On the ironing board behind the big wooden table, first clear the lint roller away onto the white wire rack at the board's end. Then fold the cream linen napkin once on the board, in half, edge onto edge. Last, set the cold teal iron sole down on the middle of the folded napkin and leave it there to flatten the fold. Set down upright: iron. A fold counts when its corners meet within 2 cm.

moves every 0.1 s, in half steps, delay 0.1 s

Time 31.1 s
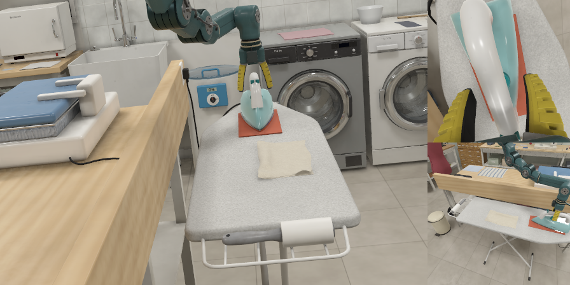C517 R519617760500600500600500497072e479554697

R500500500500500500460
R500500500500500500460
R500500500500500500460
hold
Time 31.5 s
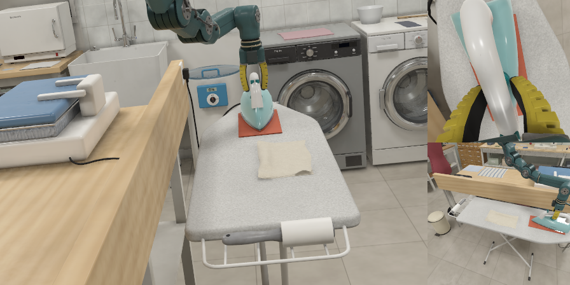C517 R519617760500600500600500497031e479554697

hold
hold
hold
hold
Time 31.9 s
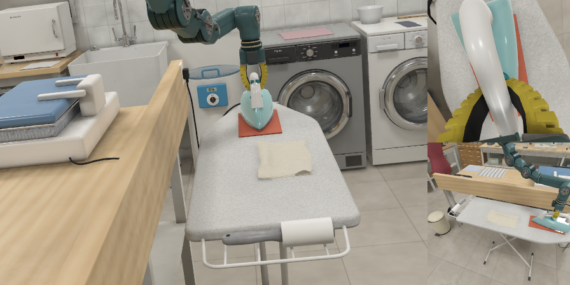C517 R519617760500600500600500497014e479554697

R500484500500500500490
R500472500
R501454501
R506442503
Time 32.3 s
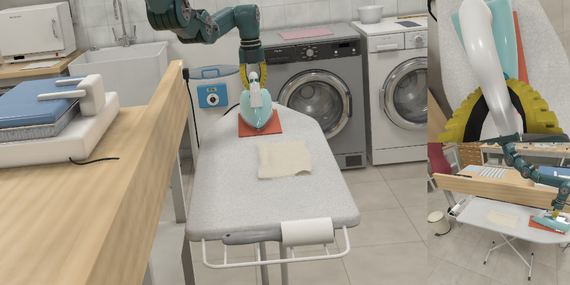C517 R518616759499600499600501497014e479554697

R508432479
R513440450
R517462421
R519484406
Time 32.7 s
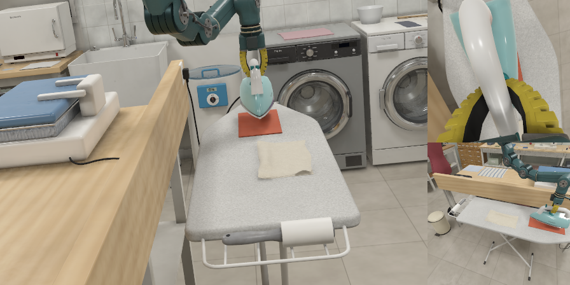C517 R520604752500600501600500498013e478555692

R521494396
R522494397
R522494397
R521494396
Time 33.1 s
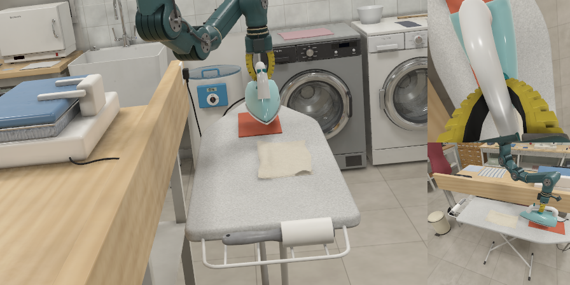C517 R524604731500600501600500498013e477563677

R521494396
R521494396
R521494396
R521494396
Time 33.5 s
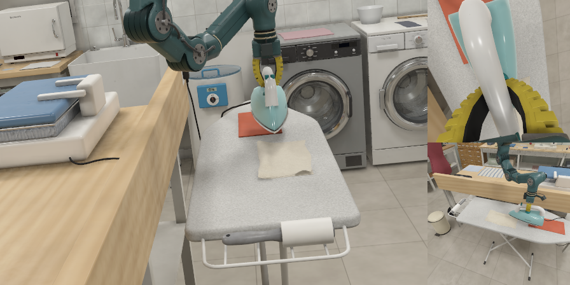C517 R528604708499600501600501498013e473567664

R522494395
R522494395
R521494396
R519494397
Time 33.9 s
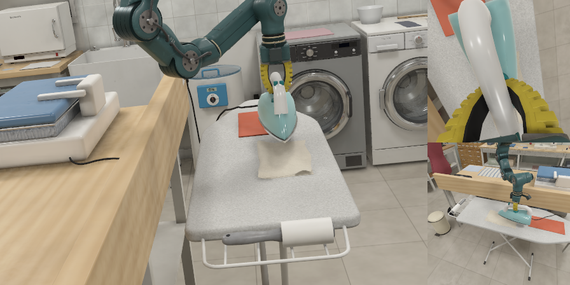C517 R532605686499600501600501498013e469569654

R517494407
R515494423
R512492445
R510492461
